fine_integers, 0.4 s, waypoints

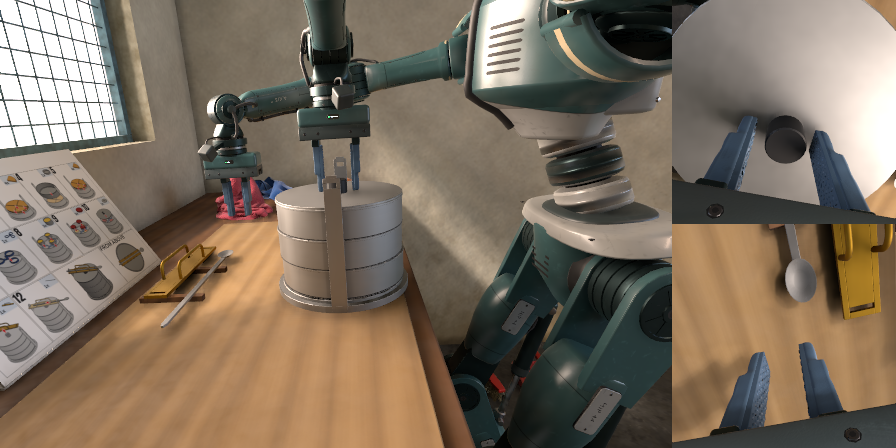R 601 -154 113, 0 0 -100, 100 -1 0, 26. L 373 20 191, 0 0 -100, 100 -1 0, 45. Base. Camera 340 657 306, 6 -96 -28, -100 -5 -6
60057,-15373,11348,-22300,-22096,39,2567,37336,1988,19136,-22351,-22045,17,4453,0,0,0

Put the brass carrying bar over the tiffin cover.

60058,-15371,11359,-22300,-22097,38,2567,38658,2459,22503,-22354,-22050,-16,4453,4,-1,0
